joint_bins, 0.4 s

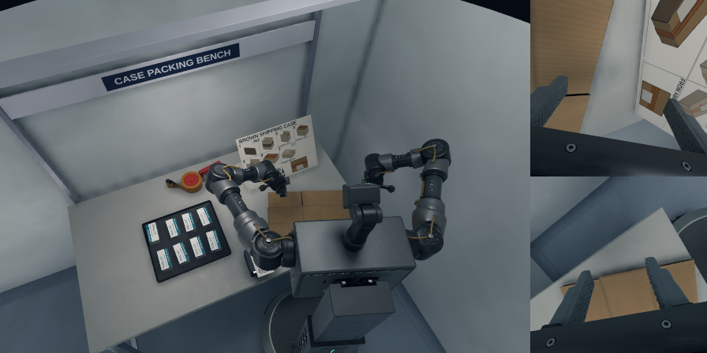R joints 95 28 -120 115 -73 -8 88, 441 -260 146, -1 -17 -98, -100 4 0, 60. L joints 81 31 -109 102 -41 -31 60, 583 140 120, 46 -25 -85, 89 8 45, 110. Torso joints 796. Base. Camera -382 319 1649, 55 -5 -83, -6 -100 2

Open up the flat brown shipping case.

128 128 128 128 128 128 128 139 154 149 95 142 105 189 133 255 127 128 128 128
